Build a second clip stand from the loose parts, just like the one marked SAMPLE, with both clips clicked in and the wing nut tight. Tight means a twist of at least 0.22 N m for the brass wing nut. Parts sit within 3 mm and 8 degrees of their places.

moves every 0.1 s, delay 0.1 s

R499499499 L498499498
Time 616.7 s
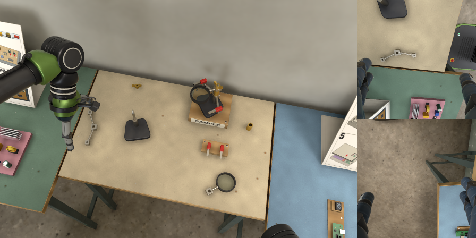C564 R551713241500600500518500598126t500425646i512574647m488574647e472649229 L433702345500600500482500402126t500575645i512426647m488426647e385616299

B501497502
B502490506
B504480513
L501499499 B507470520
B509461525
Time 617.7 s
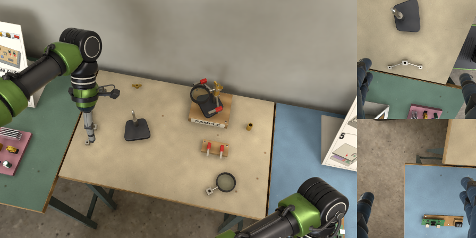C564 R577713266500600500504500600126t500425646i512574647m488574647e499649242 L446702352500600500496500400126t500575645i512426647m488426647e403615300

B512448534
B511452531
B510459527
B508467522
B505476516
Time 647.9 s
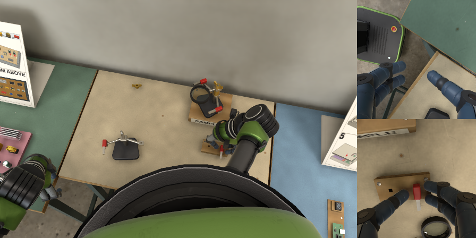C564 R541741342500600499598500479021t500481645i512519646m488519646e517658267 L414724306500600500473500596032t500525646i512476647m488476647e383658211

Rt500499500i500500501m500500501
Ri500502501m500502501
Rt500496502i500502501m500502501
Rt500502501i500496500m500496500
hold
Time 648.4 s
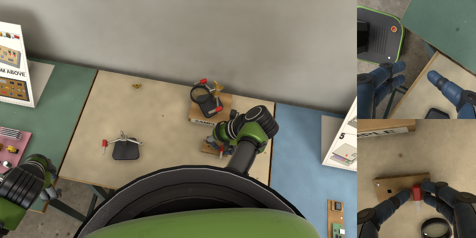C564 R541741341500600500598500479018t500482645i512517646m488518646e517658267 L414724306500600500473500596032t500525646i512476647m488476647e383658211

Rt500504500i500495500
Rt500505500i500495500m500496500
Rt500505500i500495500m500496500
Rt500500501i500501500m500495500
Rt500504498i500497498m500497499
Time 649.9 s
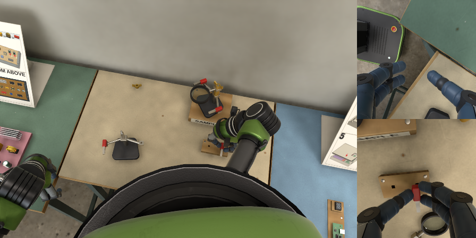C564 R541735342500600500598500479007t500488645i512511646m488512646e516659265 L414724306500600500473500596032t500525646i512476647m488476647e383658211

R441474497500494499500
R434476497500493499500
R432477497500493499500
R432478497500493499500
R433478497500493499500
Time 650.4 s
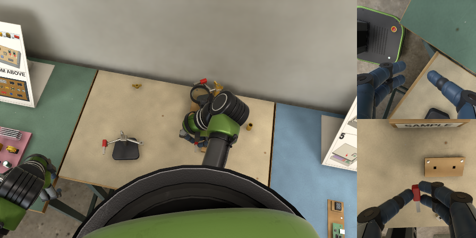C564 R516724341503600500599497488007t500488645i512511646m488512646e507661257 L413724306500600500473500596032t500525646i512476647m488476647e383658211

R433478498500493499500
R433478497500493499500
R436483497500493500500
R441489497500494500500
R457503499500496500500
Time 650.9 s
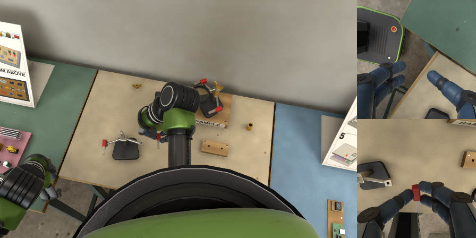C564 R487715340505600500600495499007t500488645i512511646m488512646e503661254 L413724306500600500473500596032t500525646i512476647m488476647e383658211

R476519499
R492524499500499501500
hold
hold
hold
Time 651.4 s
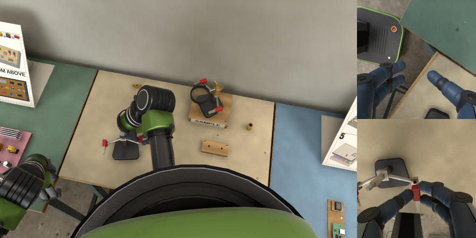C564 R475720340506600500600494503007t500488645i512511646m488512646e502661255 L413724306500600500473500596032t500525646i512476647m488476647e383658211

hold
R500505500500502500500
R499510501500504500500
R499512501m500488495
R499508500
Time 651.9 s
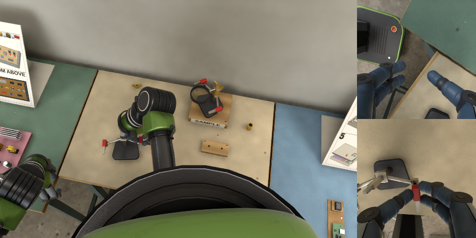C564 R475721340505600500600495502007t500488645i512511646m488512646e502661255 L413724306500600500473500596032t500525646i512476647m488476647e383658211

R500505498
R500504498
R500504498
R500504499
R500504499
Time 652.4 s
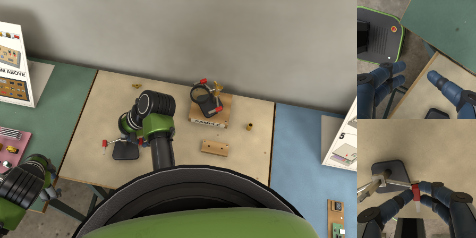C564 R475725340505600500600495499007t500488645i512511646m488512646e502661255 L413724306500600500473500596032t500525646i512476647m488476647e383658211

R500504499
hold
hold
hold
R500501500501499500500
R500503500501498500500
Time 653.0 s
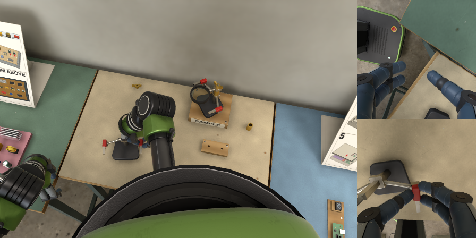C564 R475727340505600500600495499007t500488645i512511646m488512646e502661255 L413724306500600500473500596032t500525646i512476647m488476647e383658211

R500504500
R500504500
R500503499500499500500t500512495i500487495
hold
R500499499
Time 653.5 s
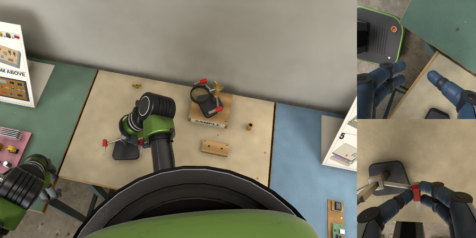C564 R475728341505600501600495501007t500488644i512511646m488512646e502661256 L414724306500600500474500596032t500525646i512476647m488476647e383658211

R500496499
R499493499
R499492499500500499500
R500493499
R500496499500500499500
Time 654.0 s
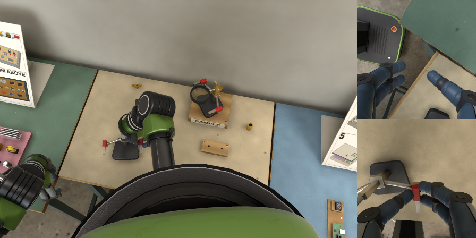C564 R475726341505600501600495502007t500488645i512511647m488511646e502661255 L413724306500600500473500596032t500525646i512476647m488476647e383658211

hold
hold
R500500499500500501500t500510496i500491496m500491496
R500502499500500502500t500503499i500497499m500497499
R501502499t500499500i500501500m500501500
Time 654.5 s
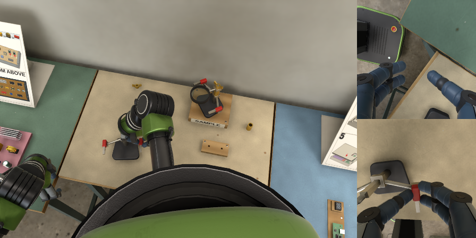C564 R475726341506600500600494502007t500487645i512511647m488511646e502661256 L413724306500600500473500596032t500525646i512476647m488476647e383658211

R502499499t500498500i500502500m500502500
R503494499t500497500i500503500m500503500
R503487499t500496500i500504500m500504500
R503476500t500489500i500511500m500510500
R502469499t500491500m500509500
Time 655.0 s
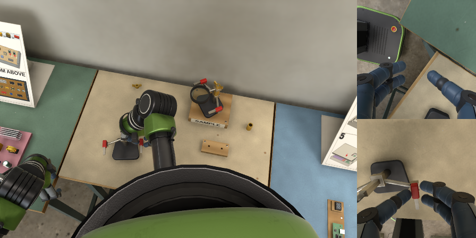C564 R476725341505600501600495502014t500483645i512514647m488515647e502661255 L413724306500600500473500596032t500525646i512476647m488476647e383658211

R501474499t500494500
hold
hold
hold
hold
